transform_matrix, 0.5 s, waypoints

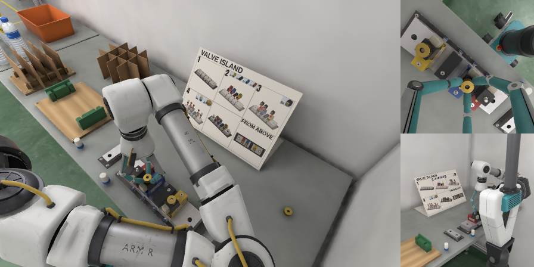R 299 -202 109, 0 1 -100, -19 98 1, 20, tips 0 -16 199, 14 8 200, -14 8 200. Base. Camera 134 -532 696, 51 42 -75, 65 -76 2
matrix: -0.982 -0.186 -0.001 0.299 -0.186 0.982 0.008 -0.202 0.000 0.008 -1.000 0.109; gripper: 0.020; thumb: 0.000 -0.016 0.199; index: 0.014 0.008 0.200; middle: -0.014 0.008 0.200
base: 0.000 0.000 0.000

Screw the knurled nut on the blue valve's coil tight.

matrix: -0.982 -0.187 -0.001 0.299 -0.187 0.982 0.008 -0.202 0.000 0.008 -1.000 0.109; gripper: 0.032; thumb: 0.000 -0.023 0.199; index: 0.020 0.011 0.200; middle: -0.019 0.011 0.200
